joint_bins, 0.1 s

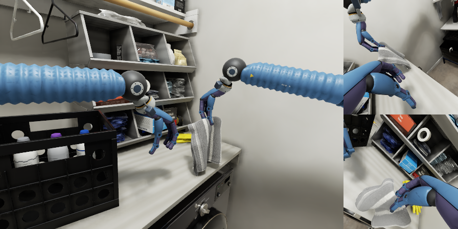R joints 111 28 -91 90 -83 69 -157, 755 16 227, -7 -6 -100, 75 66 -9, 6, tips 16 27 145, 23 47 143, 6 50 143, -11 43 138. L joints 134 59 -117 122 108 -52 9, 581 211 173, 0 0 -100, -64 77 0, 58, tips 15 -5 144, 23 -78 142, 6 -78 142, -10 -79 138. Torso joints 460. Camera 26 175 432, 97 1 -24, 2 -100 5

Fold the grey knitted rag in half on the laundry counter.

128 128 128 128 128 128 128 0 128 128 128 128 128 128 128 128 128 128 128 128 128 128 128 128 128 128 128 127 128 128 128 128 128 128 128 128 128 128 128 128 128
